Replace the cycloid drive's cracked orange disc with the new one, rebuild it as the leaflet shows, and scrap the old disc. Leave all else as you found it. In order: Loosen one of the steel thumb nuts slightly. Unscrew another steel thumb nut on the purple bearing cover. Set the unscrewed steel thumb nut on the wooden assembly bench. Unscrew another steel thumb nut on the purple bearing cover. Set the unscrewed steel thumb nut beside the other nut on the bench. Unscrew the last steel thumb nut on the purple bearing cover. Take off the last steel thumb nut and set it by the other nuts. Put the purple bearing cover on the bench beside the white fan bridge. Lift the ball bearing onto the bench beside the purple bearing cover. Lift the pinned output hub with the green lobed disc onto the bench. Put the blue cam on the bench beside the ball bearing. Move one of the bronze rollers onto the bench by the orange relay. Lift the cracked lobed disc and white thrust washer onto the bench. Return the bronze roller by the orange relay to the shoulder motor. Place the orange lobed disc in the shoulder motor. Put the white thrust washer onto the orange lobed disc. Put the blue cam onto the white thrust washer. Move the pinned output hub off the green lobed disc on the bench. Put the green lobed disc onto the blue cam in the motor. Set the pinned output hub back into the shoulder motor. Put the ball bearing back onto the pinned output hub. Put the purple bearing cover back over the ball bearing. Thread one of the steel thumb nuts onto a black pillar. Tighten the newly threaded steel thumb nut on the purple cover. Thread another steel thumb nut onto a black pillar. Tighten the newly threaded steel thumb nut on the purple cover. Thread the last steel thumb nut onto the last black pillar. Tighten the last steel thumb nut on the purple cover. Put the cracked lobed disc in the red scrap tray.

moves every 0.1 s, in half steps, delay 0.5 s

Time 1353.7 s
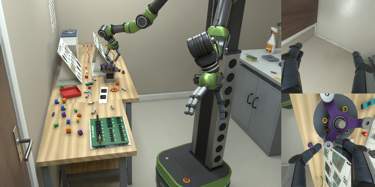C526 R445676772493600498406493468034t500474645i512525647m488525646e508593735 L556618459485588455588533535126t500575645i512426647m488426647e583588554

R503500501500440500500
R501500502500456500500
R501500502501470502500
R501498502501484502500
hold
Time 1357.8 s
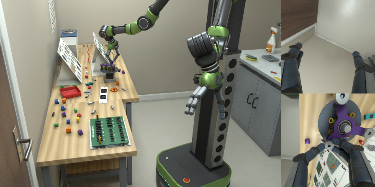C526 R445676771494600498411494456016t500484644i512517646m488517646e509594733 L556618459485588455588533535126t500575645i512426647m488426647e583588554

R502498499498556501500
R502498499498554501500
R502498499498554501500
R501498497500554500500
R501498497500556500500
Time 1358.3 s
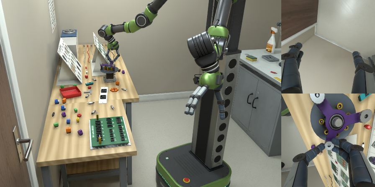C526 R445676771493600501400493496016t500484644i512517646m488516646e506591737 L556618459485588455588533535126t500575645i512426647m488426647e583588554

R501498497498554501500
R501498497498554501500
R502498499498554501500
R500498500500556500500
R500498500500556500500
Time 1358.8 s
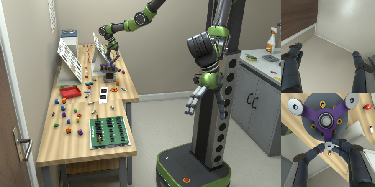C526 R445676771494600503408493539015t500484644i512517646m488516646e505589740 L556618459485588455588533535126t500575645i512426647m488426647e583588554

R500498500500554500500
R500498500498554501500
R500498500498554501500
R500498500500554500500
R500498500501554502500
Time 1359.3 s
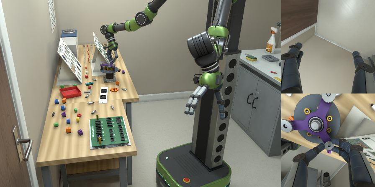C526 R445676771496600505432493573015t500484644i512517646m488516646e507590742 L556618459485588455588533535126t500575645i512426647m488426647e583588554

R500498500501556502500
R500498500499556503500
R500498500498556501500
R498498501500554500500
R498498501500554500500
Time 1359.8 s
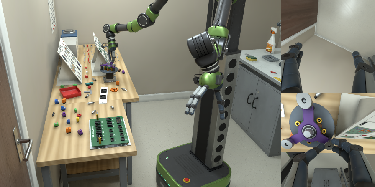C526 R445676770499600506469494595015t500484644i512517646m488516646e511593742 L556618459485588455588533535126t500575645i512426647m488426647e583588554

R498498501501554502500
R498498501501554502500
R498498501501556502500
R498498501500556500500
R498496501498556501500
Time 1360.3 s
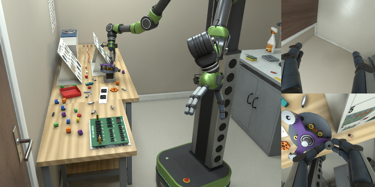C526 R445676770501600506512493599015t500484644i512517646m488516646e517597740 L556618459485588455588533535126t500575645i512426647m488426647e583588554

R499498503498554501500
R499498503501554502500
R499498503501554502500
R499498503501556502500
R499498503500556500500
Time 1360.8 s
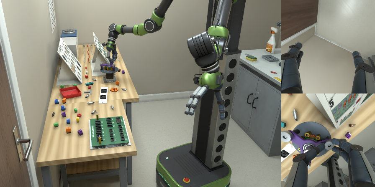C526 R445676770504600506552493585015t500484644i512517646m488516646e522601737 L556618459485588455588533535126t500575645i512426647m488426647e583588554

R501498502500556500500
R501498502500554500500
R501498502501556502500
R502498503500556500500
R502498503500556500500
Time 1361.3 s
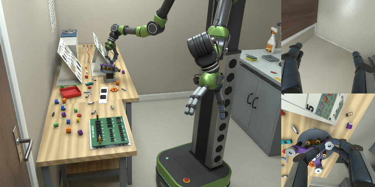C526 R444676770506600503582494556015t500484644i512517646m488516646e527604733 L556618459485588455588533535126t500575645i512426647m488426647e583588554

R503498501500552500500
R502498499500548500500t500517493i500489495m500482493
R502498496500538500500
R502498496500528500500
R502498496500516500500t500516493i500491496m500479492
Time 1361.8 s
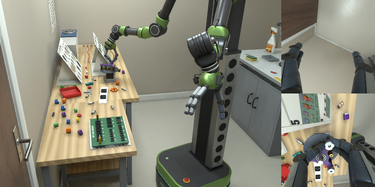C526 R444676771506600501598494517015t500484644i512516646m488517646e531606730 L556618459485588455588533535126t500575645i512426647m488426647e583588554

hold
hold
Ri500493497m500478491
hold
Rt500512495i500495498m500483494
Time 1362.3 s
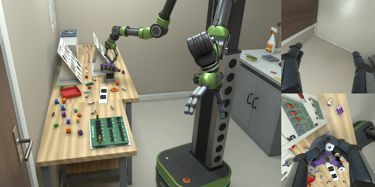C526 R444676772506600498598494484014t500485644i512513645m488520647e532607728 L556618459485588454588533535126t500575645i512426647m488426647e583588554

Rt500504498i500498499m500494498
Rt500499500i500501500m500501500
R502498492t500498500i500502500m500502500
Rt500497500i500503500m500502500
Rt500496500i500504500m500503500
Rt500493501i500508500m500504500
Rt500493501i500508500m500502499
Ri500508500
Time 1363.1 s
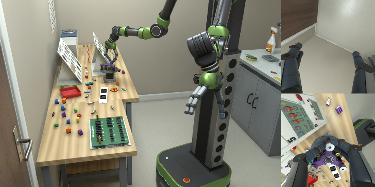C526 R444676772506600498598494481017t500484644i512514645m488522647e532607728 L556618459485588454588533535126t500575645i512426647m488426647e583588554

Rt500497501i500504501
Ri500500501
Ri500498500
Rt500499500
hold
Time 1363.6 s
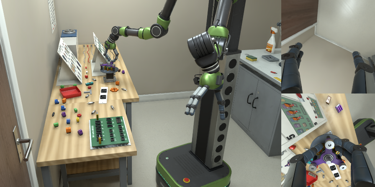C526 R444676771506600498598494481031t500476645i512524646m488526647e533607727 L556618459485588455588533535126t500575645i512426647m488426647e583588554

hold
hold
hold
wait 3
R503494501
R503488501
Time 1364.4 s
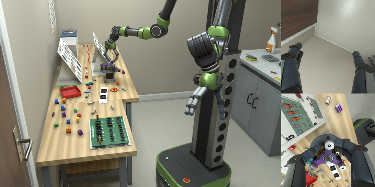C526 R444676771506600498598494481035t500474645i512525646m488525646e533607728 L556618459485588455588533535126t500575645i512426647m488426647e583588554

R503480501
R503472501
R503462501
R503454498
R503448493
R503448486500498500500
R505454472500490500500
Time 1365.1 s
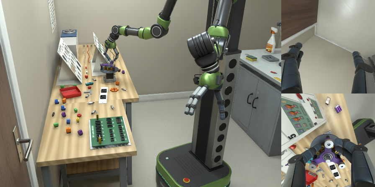C526 R444674771506600498598494481035t500474645i512525646m488525646e533607727 L556618459485588455588533535126t500575645i512426647m488426647e583588554

R508462455500480500500
R511474439500472500500
R511480429500468500500
R514486422498466501500
R513486420498466501500
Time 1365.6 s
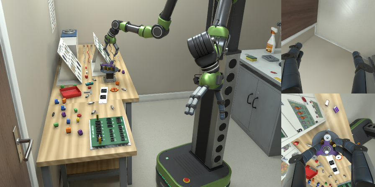C526 R444663769506600499598494481035t500474645i512525646m488525646e534607726 L556618459485588455588533535126t500575645i512426647m488426647e583588554

R515488419498466501500
R512486419498468501500
R513484420498468501500
R513484420498468501500
R514486422498466501500
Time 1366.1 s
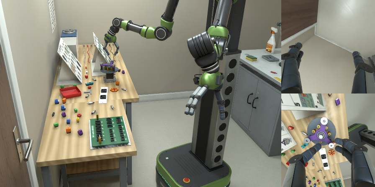C526 R446658754506600500600494504035t500474645i512525646m488525646e539609722 L556618459485588455588533535126t500575645i512426647m488426647e583588554

R515486424498466501500
R514486425498468501500
R513488428498470501500
R509488433497472499500
R509490440497474499500
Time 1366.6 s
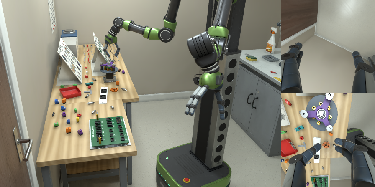C526 R449655736504600502596495529035t500474645i512525646m488525646e545611717 L556618459485588455588533535126t500575645i512426647m488426647e583588554

R508490445497478499500
R508492455498480501500
R507492464498484501500
R508492473500486500500
R505494479500490500500
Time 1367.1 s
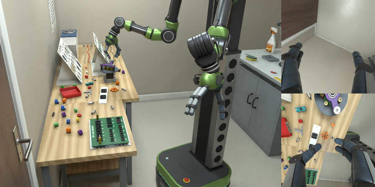C526 R451652719503600502586496551035t500474645i512525646m488525646e548611714 L556618459485588455588533535126t500575645i512426647m488426647e583588554

R505496487
hold
hold
hold
hold
